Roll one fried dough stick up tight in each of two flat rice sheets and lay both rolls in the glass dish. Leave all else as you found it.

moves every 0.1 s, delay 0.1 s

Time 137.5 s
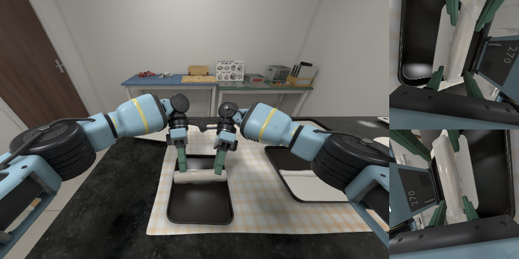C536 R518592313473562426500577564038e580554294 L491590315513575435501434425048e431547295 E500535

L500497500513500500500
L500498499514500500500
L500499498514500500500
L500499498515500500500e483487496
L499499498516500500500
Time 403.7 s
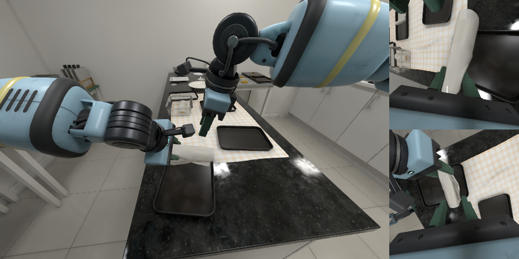C536 R506555324478597513510489599036e587512283 L485578325525580554492558419038e397521280 E500535

R497506506497500499500 L499507489
R498507504497500499497 L498505489
R498510503497500498500 L499505489
R498512502498500498497 L500506489
R498509502 L500505492
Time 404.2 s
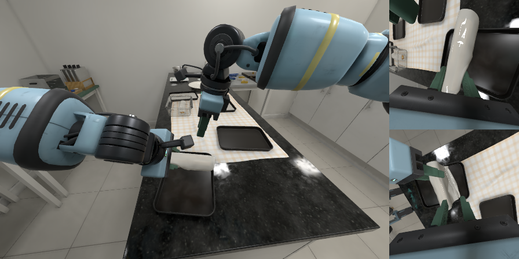C536 R504560327481598507509494599027e582514286 L485582319525580554492558419038e396521279 E500535

R499504501499500500497
hold
hold
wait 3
R500507498500501499503 L499503495
R499514497499501499500 L498507490
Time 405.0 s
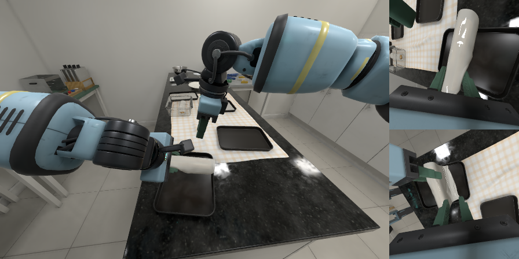C536 R504561327481598506509496599024e581515287 L485583317525580554492557418038e396522279 E500535

R497518497497500498497 L497509489
R496519498497500498500 L498509491
R496520498498500499500 L498508492e500501500
R497519498499500499500 L499508492
R498518498e496504502 L500508493
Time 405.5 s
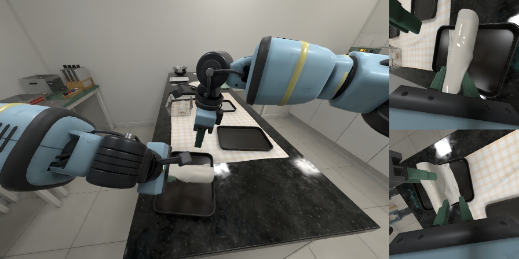C536 R502571326484599503510499600024e579519289 L484587312525580554492557419038e395523279 E500535

R498517499500500499500 L500509493
R499515499500500499503 L500508494
R499514499500500499500 L500507496
R499514499499500499497 L500508496
R499512499 L500508496
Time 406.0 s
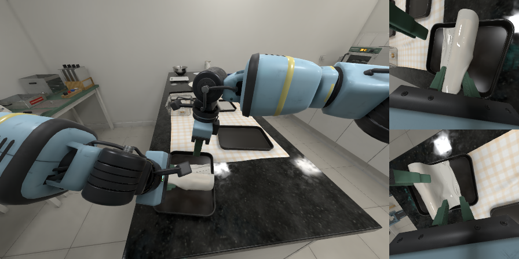C536 R502579325486599502510499600027e578521290 L484590309525580554492557419038e395525280 E500535

R499511499500500499500 L500508497
R499511499 L501508498e503502503
R499510499 L501507498
R499508498 L500507498
R500506498500500499503 L499506498
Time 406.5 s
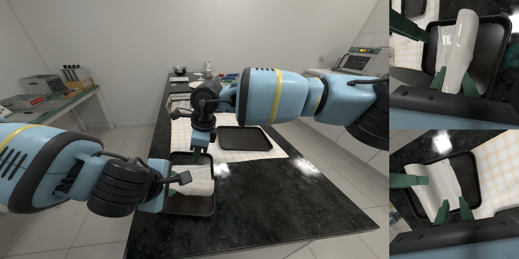C536 R501586325487599502510500600024e577524291 L484596308525580554492558419038e397528282 E500535

R500501500500500500503
R500500500500500500503
R500500500500500500497
hold
hold
